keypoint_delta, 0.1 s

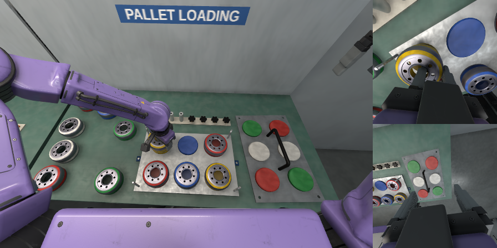R 490 263 355, 0 100 0, 100 0 0, 94. L -92 574 267, 0 100 0, 77 0 -64, 40. Base. Head 0 57. Camera 647, 0 84 54, 100 0 0

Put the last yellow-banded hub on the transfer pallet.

R500500499 L501523498490501508507500494 B500500500
